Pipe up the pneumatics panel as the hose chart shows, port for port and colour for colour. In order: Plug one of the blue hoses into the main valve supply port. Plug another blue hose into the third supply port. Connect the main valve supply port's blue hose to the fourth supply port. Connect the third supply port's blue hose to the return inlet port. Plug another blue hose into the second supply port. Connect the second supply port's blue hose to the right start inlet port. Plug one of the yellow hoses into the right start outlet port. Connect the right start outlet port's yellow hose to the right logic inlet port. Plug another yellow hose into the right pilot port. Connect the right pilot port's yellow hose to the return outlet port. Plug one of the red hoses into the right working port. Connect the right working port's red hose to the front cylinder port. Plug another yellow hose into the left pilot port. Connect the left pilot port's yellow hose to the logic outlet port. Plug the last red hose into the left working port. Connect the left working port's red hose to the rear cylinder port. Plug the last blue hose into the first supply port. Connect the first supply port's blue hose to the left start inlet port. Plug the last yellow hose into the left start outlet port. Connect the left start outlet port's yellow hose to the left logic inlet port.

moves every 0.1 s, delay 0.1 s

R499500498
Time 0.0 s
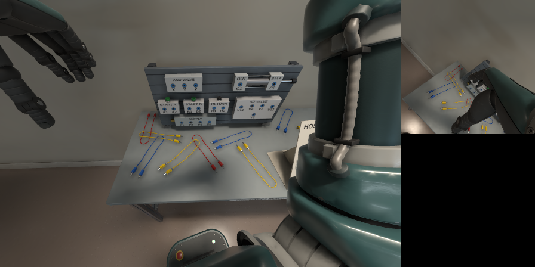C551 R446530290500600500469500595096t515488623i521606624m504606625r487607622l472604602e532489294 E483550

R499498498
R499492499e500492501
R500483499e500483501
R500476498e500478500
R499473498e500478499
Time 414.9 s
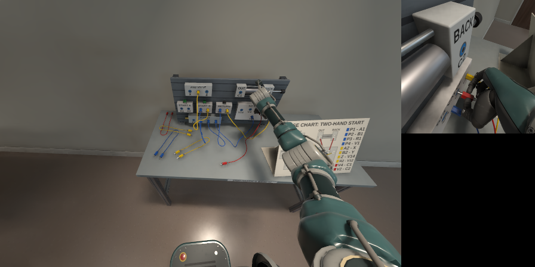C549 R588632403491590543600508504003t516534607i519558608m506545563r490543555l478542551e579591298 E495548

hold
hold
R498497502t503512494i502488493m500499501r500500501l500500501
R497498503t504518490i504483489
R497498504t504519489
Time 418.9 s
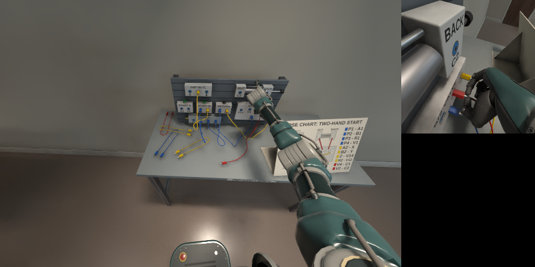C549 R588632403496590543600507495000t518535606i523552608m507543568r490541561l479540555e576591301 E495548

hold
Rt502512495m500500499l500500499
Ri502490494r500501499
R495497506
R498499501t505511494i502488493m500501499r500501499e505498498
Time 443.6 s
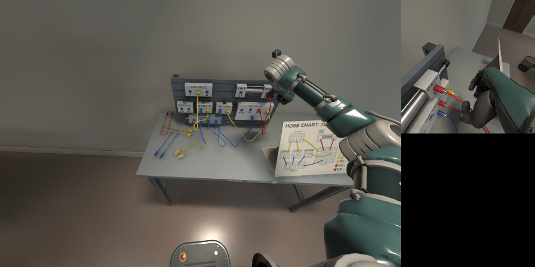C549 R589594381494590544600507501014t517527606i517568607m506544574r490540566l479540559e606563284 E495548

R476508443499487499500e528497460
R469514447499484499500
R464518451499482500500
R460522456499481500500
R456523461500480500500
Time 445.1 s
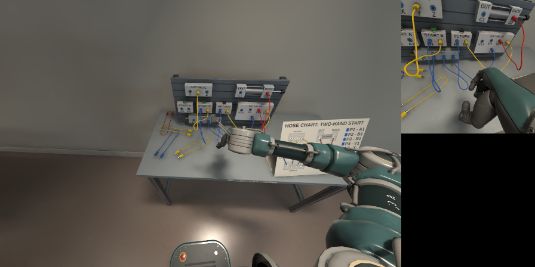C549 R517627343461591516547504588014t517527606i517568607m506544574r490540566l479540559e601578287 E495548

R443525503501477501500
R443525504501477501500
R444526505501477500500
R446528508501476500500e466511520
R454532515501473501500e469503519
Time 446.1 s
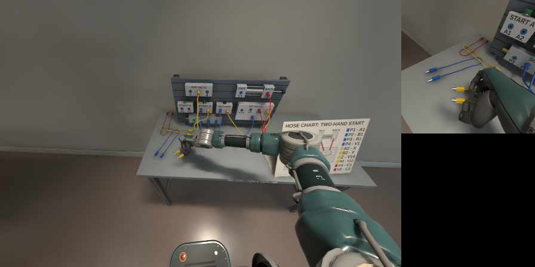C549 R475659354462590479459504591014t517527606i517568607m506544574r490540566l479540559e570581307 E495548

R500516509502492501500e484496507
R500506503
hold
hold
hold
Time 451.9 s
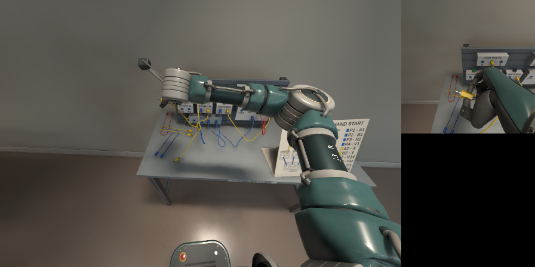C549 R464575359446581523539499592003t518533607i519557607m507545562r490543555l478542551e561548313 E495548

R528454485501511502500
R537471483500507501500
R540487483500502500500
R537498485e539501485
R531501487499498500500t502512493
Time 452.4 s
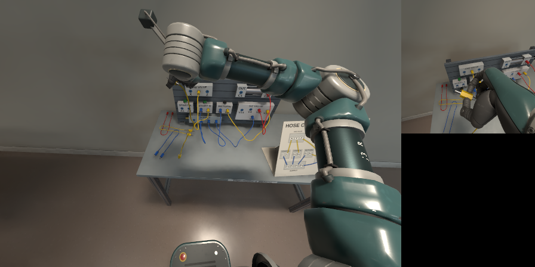C549 R482559353448579532551499586003t518533607i519557607m507545562r490543555l478542551e575542308 E495548

R519501490t502511494i501491496
Rt501508496i500494498
R498500498500500499500t501505497i500497499
hold
hold
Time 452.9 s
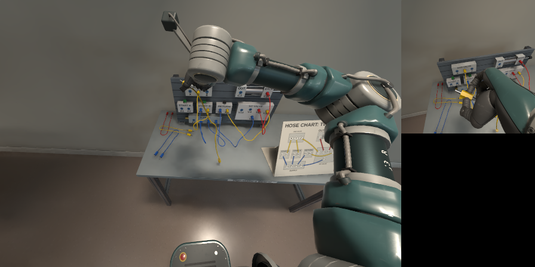C549 R488559350447579531550499587003t519533607i519558608m507545562r490543555l478542551e580543306 E495548

Rt500505497i500495498
R500500499
R500507499
R500518499
R508527498500502499500
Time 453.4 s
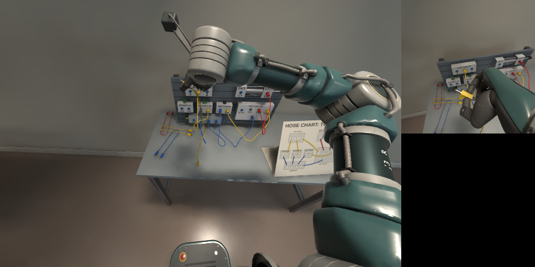C549 R489561350448579531550499586003t519534606i518558608m507545562r490543555l478542551e581545306 E495548

R520532497499505499500
R535533496499508498500e527515485
R545533495499509498500e533512478
R550532495498510497500
R551532495498511497500
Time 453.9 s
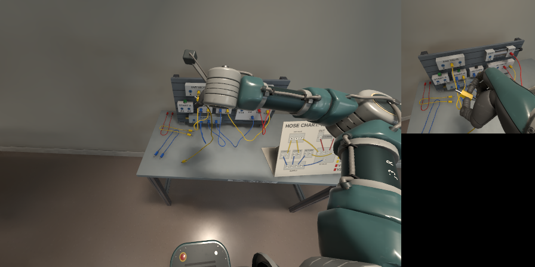C549 R502576349452581535558499581003t519534606i518558608m507545562r490543555l478542551e591551300 E495548

R550532495498512497500
R550532495498512497500
R551531495497511497500e529508467
R551532495497511498500
R551532496498512498500
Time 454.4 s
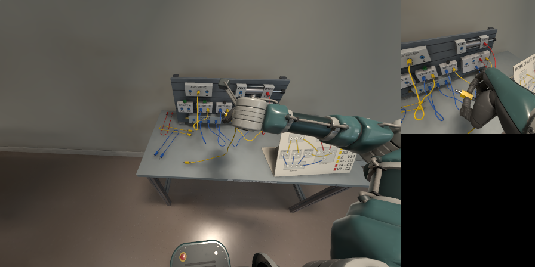C549 R533595347465585540575499566003t519534606i518558608m507545562r490543555l478542551e609559281 E495548

R550532499497512498500
R542531512497515499500
R531531529497519500500e493508510
R519529544497521501500i501494497e481509528
R512526551497521502500t500507497i502493496e473510536
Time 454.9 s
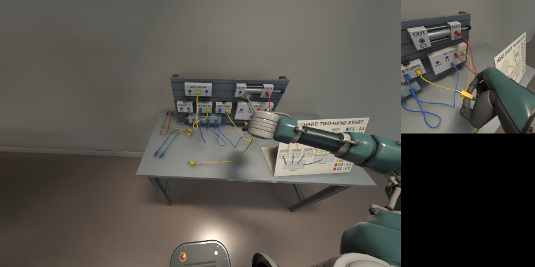C549 R555613356478587544590501543003t519534606i518558608m507545562r490543555l478542551e610564280 E495548

R508523553497522502500t500508496i502492495e467512539
R507521552498522502500t500509496i502491495e463513538
R506520549499519502500t500510495i501490495e462512534
R505520546500516502500t501511494i501490495e462511530
R503518540500512502500
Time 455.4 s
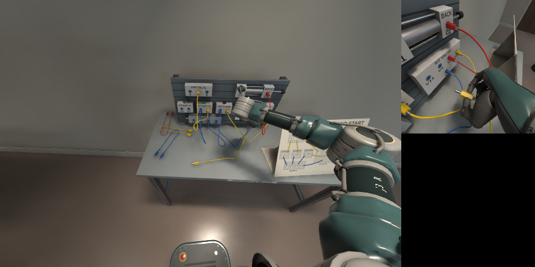C549 R561626383491588546599506508003t518534606i518557607m507545562r490543555l478542551e591570298 E495548

R501515534500508501500
R500511527500505500500
R499508521501503500500
R498505513
Rt501510495i502491496
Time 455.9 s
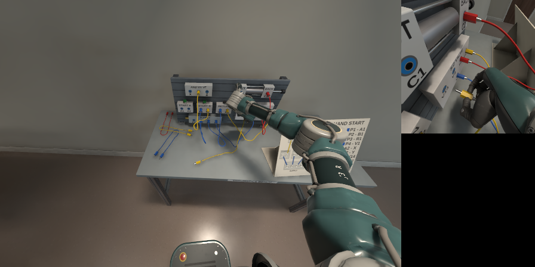C549 R563633398495589546600508496002t519534606i518557607m507545562r490543555l478542551e578574305 E495548

Rt500507497i501494498
Rt500505498i500496499
hold
hold
R499500501499498500500i501495498
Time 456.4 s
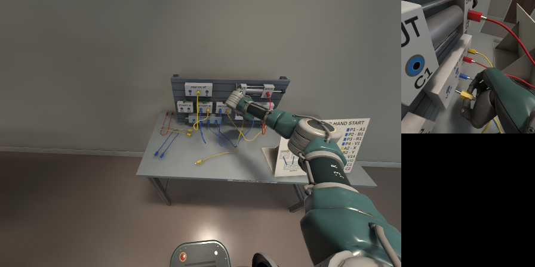C549 R562633399495588547600508496003t518533607i518558608m507545562r490543555l478542551e578574305 E495548

R499502504498496500500
R499502505499496500500
R499501504
R500499503500499500500
R499499503
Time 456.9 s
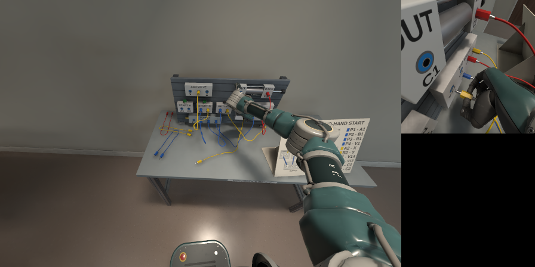C549 R562634401493589545600508500003t518533607i518558608m507545562r490543555l478542551e576574306 E495548

R499498502
R499499501
R499499501
R499499501
R499499501
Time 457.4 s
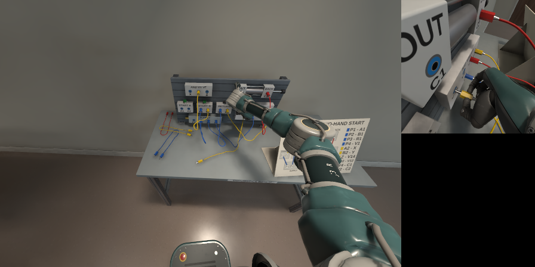C549 R562634403493589545600508501003t518533607i518558608m507545562r490543555l478542551e575574307 E495548

R499499501
R499499501
hold
Rt501506497i501495497
Rt501507496i501494496
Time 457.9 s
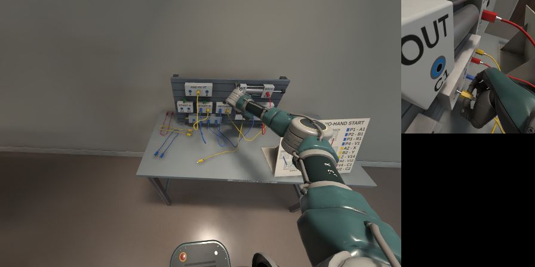C549 R562634404493589545600508501003t518533607i518558608m507545562r490543555l478542551e574574307 E495548

Rt501508496i501492496
Rt502510495i502491496
R499498500t502515492i503487493m500500501r499500501
R499497501t503518489i504484490
R500497502
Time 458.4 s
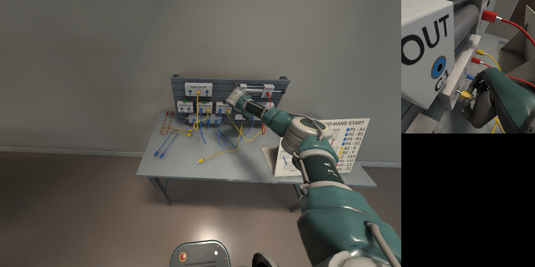C549 R562634404493589545600508501002t518534606i518557607m507545563r490543556l478542551e573574307 E495548

R500497503t503519489i504483490
R500497504t502519489m500500499r500500499
R499497505
R499498503
hold
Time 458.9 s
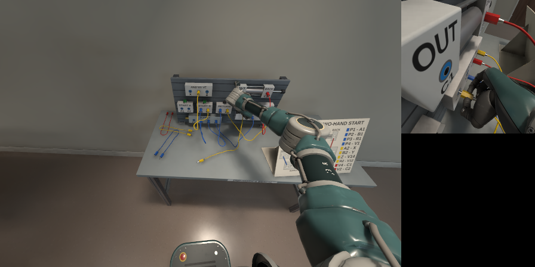C549 R562634406493589544600508501002t518534606i518557608m507545562r490543556l478542551e572574308 E495548

R499498502
hold
hold
R499498500t503517490i503484490
R499498499t501508496i501492496
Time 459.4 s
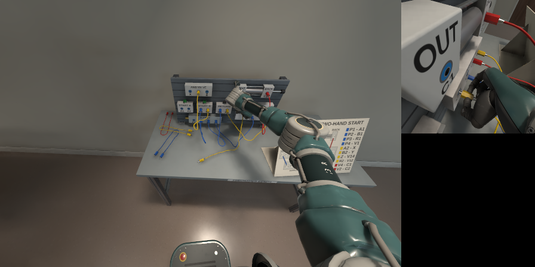C549 R562634406493589544600508501002t518534606i518557608m507545562r490543556l478542551e572574309 E495548

R499498498t500499500i500499500
R499498495i500501500
R499498489500503500500t500498500i500502500
R499499483500505500500t500498500i500502500e508498497
R500499486t500496501i500503499
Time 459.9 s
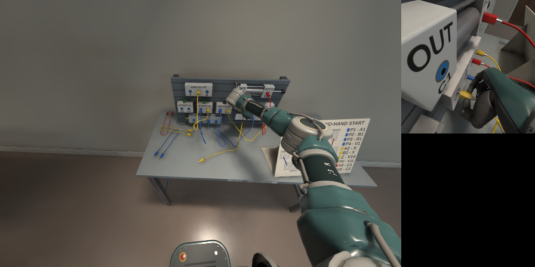C549 R562633403494589545600508498005t518532607i518560608m507545562r490543556l478542551e575574306 E495548

Rt499497500i499504500m500500501r500500501l500500501
Rt499500500i499503500m500499506r500498504l501498504
Rt500501499m500500507r500499503l500499503
Rt500503500i500497500m500499510r500498509l501498508
R499499498t500505500i501495500l501499506
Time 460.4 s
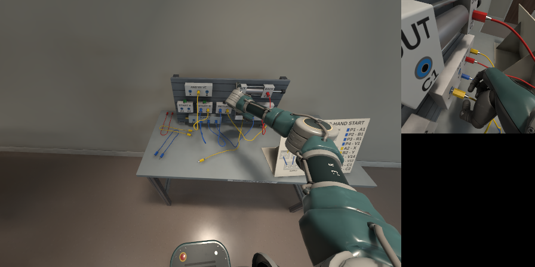C549 R563634401495589545600508496009t517530607i518564608m507544567r490542559l478540554e576573306 E495548

Ri501495500
R499499498i501494500
Rt500502500i500495500
Ri500495500
Rt500502499i500495499
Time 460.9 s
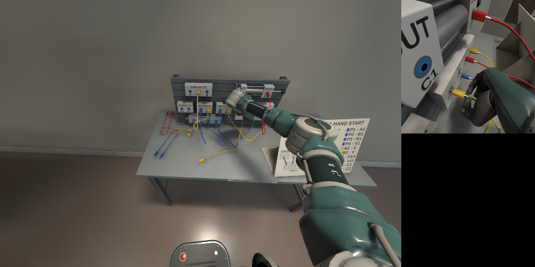C549 R563634400495589545600508496000t517535607i519556608m507543574r490540566l479539560e576573306 E495548

Rt500503499
Rt500504500i500499500
Rt501503498i501495497m500500499r500500499l500500499
Rt501503498m500500498r500500498l500500498
Rt501503498i501494497
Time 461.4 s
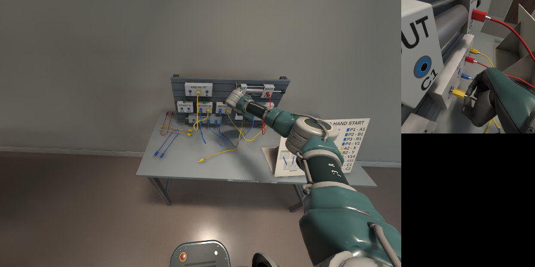C549 R563634400495589545600508496000t517537607i519553608m507543573r490540566l479539559e576573306 E495548

Rt500504498m500500498r500500498
R499498499t500505497i501494497l501500499
R498498500t500506497m500500498r500501498l501500498
R498497503t501507497i501493496
R497497505t501507496m500500498r500501498
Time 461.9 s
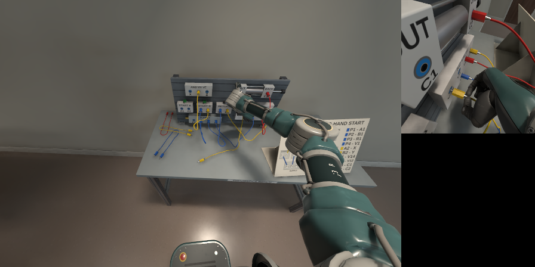C549 R562633401495589545600508496000t517536606i519552608m507543570r490541563l479539557e576573307 E495548

R497497508500500500500t502508496i502492495l500501499
R497498510t502509496i502491495
R497498512
R497497512t503510495i502490494m500501499r500500499l500500499
R496498509
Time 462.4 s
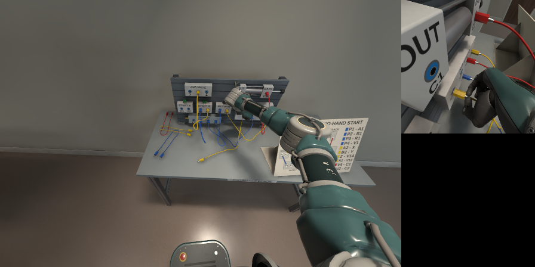C549 R562633404495590544600508495000t516537606i519552608m507543569r490541561l479540555e571574310 E495548

R495497509t503511494i502488493m500500498r500500499
hold
Rt503512494i502487492r500500499l500500499
hold
Rt503513493i502486491m500501499r500501498
R496497508
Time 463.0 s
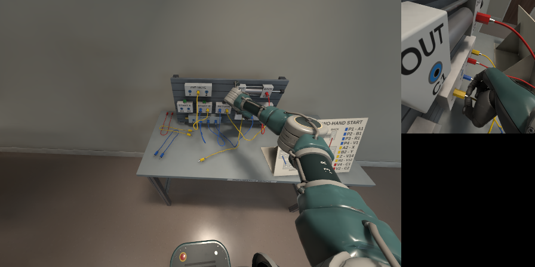C549 R562633404495590544600508495000t516537606i519553608m507544567r490541559l478540554e571574310 E495548

R497499504t504514492i503485490l501501499
R499500499
R499500496t504515491i504484489m500500499r500500499
R498500495
Rt504516490i504483488m500500499l500500499
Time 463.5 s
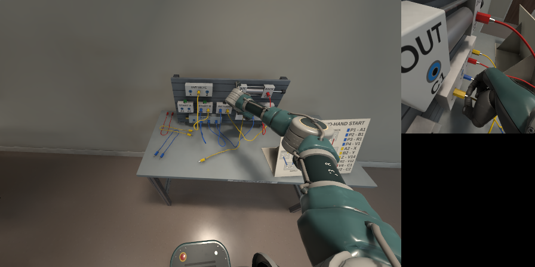C549 R563633402495589545600508496000t516537606i519553608m507545565r490542558l479541553e574574307 E495548

hold
Rt503518489i504483487m500500499r500501499
hold
Ri504482486
Rt503512493i503489491m500500501r500499501l500500501
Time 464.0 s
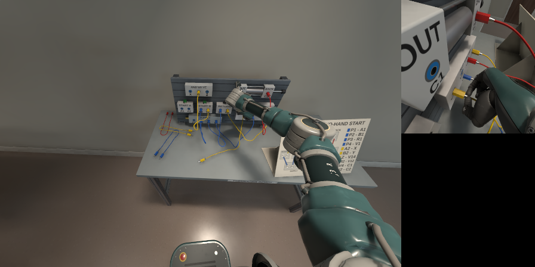C549 R563633402495589545600508496000t516538606i519552608m507545564r490543557l478541552e575573306 E495548

Rt502500498i500503497m499499505r500498504l501498503
Rt501491501i499513499m499499509r500498507l500499504
Rt500488502i498515500r500499506
Rm500500505r500499504l500500502
Rt499496499i499504500r500500502l500500502
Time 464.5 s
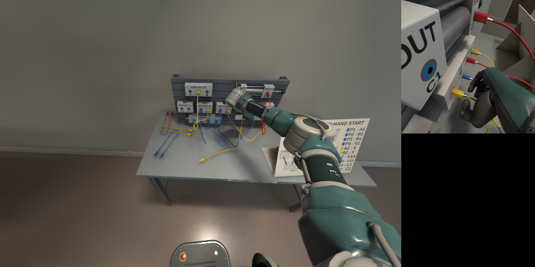C549 R563633401495589545600508496013t517527608i517566608m506543573r490540564l478540556e575574307 E495548

Rr500500502
Rt500501499i500499500l500500502
hold
R499498498
R499493495l501500501
R499486491
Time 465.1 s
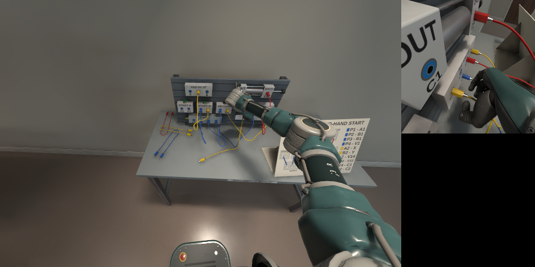C549 R563633401495589545600508496013t517527607i517567608m506543574r490540566l478540559e575574307 E495548

R499479487
R499477486
R498484490e508491497
R498494496
hold
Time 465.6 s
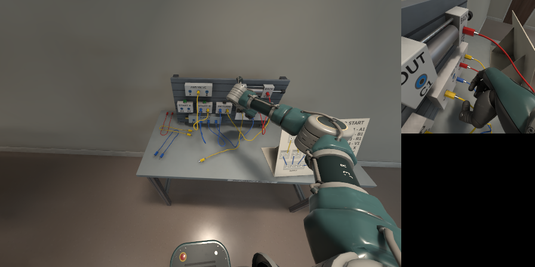C549 R562625396495589545600508496013t517527607i517567608m506543574r490540566l479540559e581570305 E495548

hold
B500501500
B501510500
B503525500
B505540501
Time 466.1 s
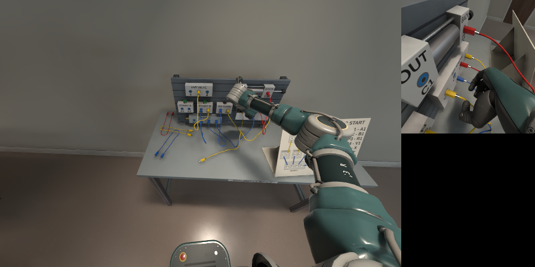C549 R561625396494589545600508496013t517527607i517567608m506543574r490540566l479540559e580569305 E495548

B506548502
B506548502
B505539501
R505500498 B503524500
hold
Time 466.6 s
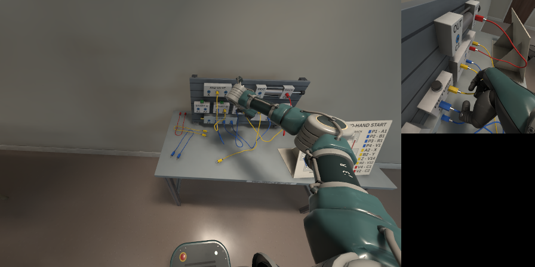C549 R563625396495589545600507496013t517527607i517567608m506543574r490540566l479540559e583569304 E495548

hold
hold
hold
hold
hold
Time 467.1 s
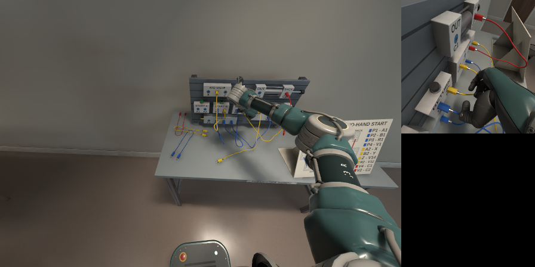C549 R562625396494589545600508496013t517527607i517567608m506543574r490540566l479540559e581569304 E495548

hold
hold
hold
hold
E498500
E483500
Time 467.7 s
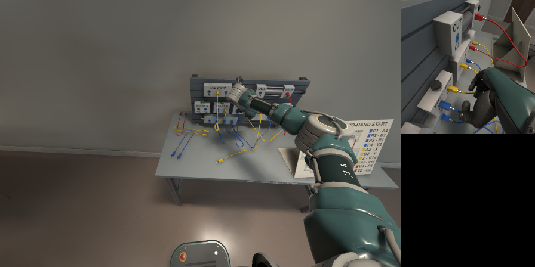C549 R562625396495589545600508496013t517527607i517567608m506543574r490540566l479540559e581569305 E495548

E455500
E424500
E406500
E410500
E437500
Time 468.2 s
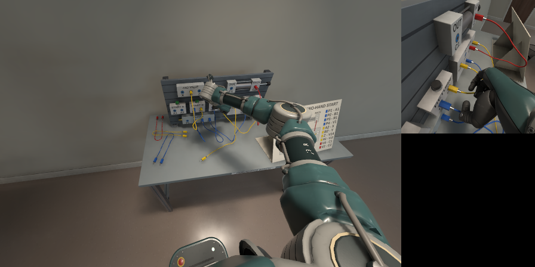C549 R508625407481589541596508526013t517527607i517567608m506543574r490540566l479540559e554569325 E478548

hold
hold
hold
hold
hold
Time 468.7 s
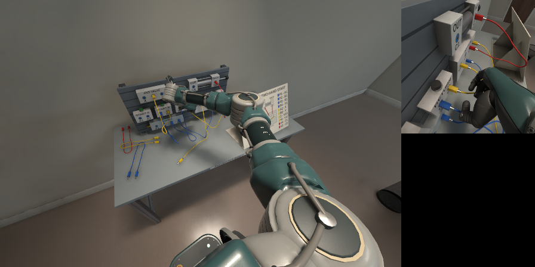C549 R478625406475589537591508542013t517527607i517567608m506543574r490540566l479540559e537569332 E468548

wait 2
Re498508499
Re498518497
Re498524495
Re496525494
Re495524493
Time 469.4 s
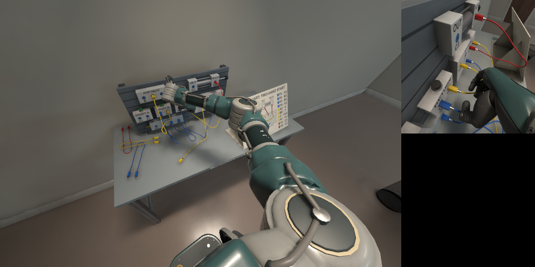C549 R478625406475589537591508542013t517527607i517567608m506543574r490540566l479540559e536578331 E468548

Re494523493
Re492524492
Re491524491
Re490522491
Re488521491
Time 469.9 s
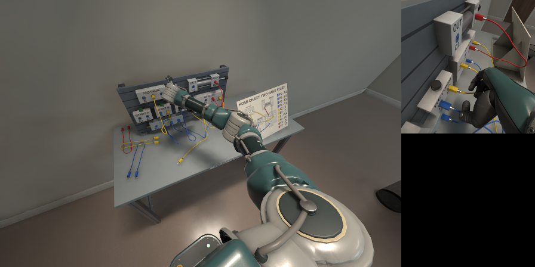C549 R478625406475589537591508542013t517527607i517567608m506543574r490540566l479540559e533590327 E468548

Re487520490
Re485520489
Re485517489
R500500499
hold
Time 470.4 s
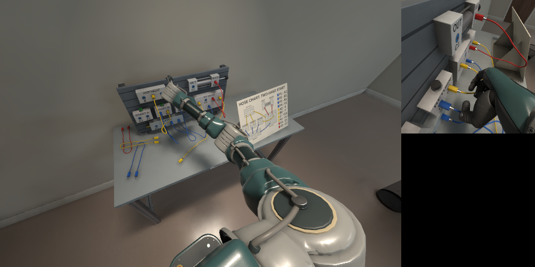C549 R478625406475589537590508542013t517527607i517567608m506543574r490540566l479540559e527598322 E468548

hold
hold
hold
R506497483500498500500
R514496467501496499500
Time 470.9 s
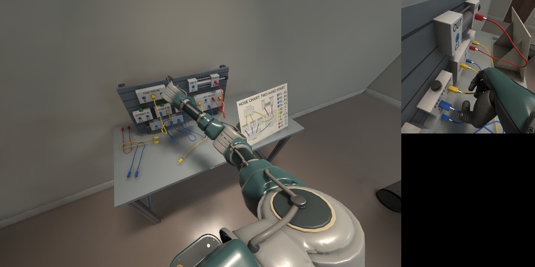C549 R478625405475589537590508542013t517527607i517567608m506543574r490540566l479540559e527599322 E468548

R520495454501494499500
R522496447500493499500
R522501442500489499500
R521506440500484499500e556513477
R519511439500479499500e561506474
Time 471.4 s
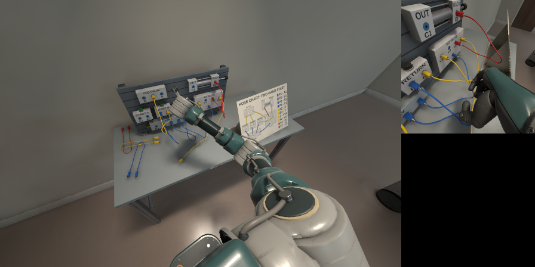C549 R490624377470589534582506558013t517527607i517567608m506543574r490540566l479540559e553610311 E468548

R516515442500474499500e562499472
R509520451500469499500e561490472
R502523463500464499500
R496524475500461499500
R491525483500460499500
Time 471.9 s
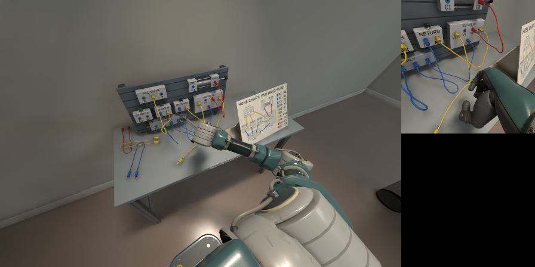C549 R494634355459590516544504590013t517527607i517567608m506543574r490540566l479540559e578607301 E468548

R488524489501461500500
R487524492501461500500
R486524494501460500500
R486524496501461501500
R487523497501463501500
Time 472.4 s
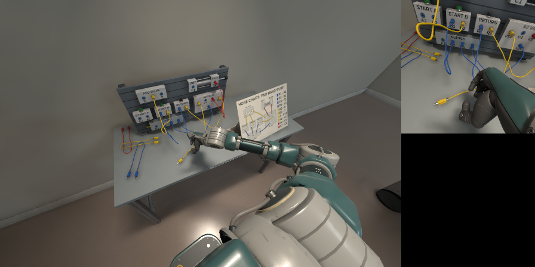C549 R486649349461590483467504594013t517527607i517567608m506543574r490540566l479540559e589594300 E468548

R487521497501465501500e489489519
R488519499501469502500e485494519
R489519500501473502500
R491521500502478502500
R494522499502484501500
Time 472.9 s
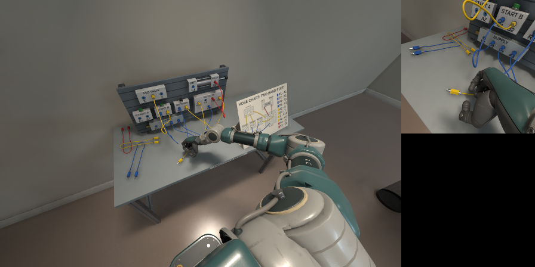C549 R481660347473590466423501564013t517527607i517567608m506543574r490540566l479540559e581594308 E468548

R497515499501491501500
hold
R500500499
hold
R498500498
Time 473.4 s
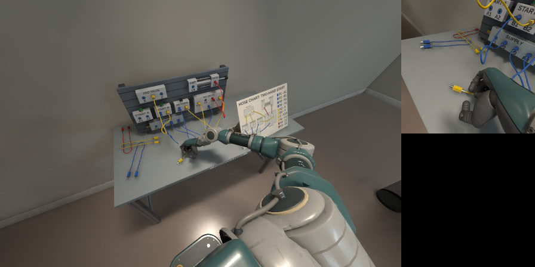C549 R481664347475590464419500558013t517527607i517567608m506543574r490540566l479540559e579597308 E468548

R488505496
R476512494500501500500
R473518494
R478520495
R488519496501501500500
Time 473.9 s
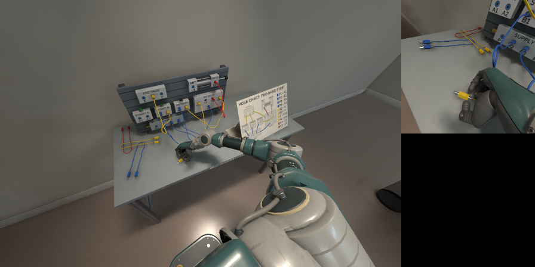C549 R472670346475590464419501559013t517527607i517567608m506543574r490540566l479540559e573602309 E468548

R496517498
R500510499
R500503499
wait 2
Rt499505500i500495500
hold
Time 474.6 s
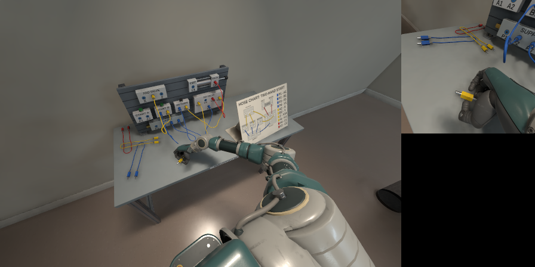C549 R470675346474590465419500559013t518527606i517566607m506543574r490540566l479540559e569606308 E468548

hold
Ri500496500
Ri500496501
Rt499502501i500496501
Rt500499500i500499500
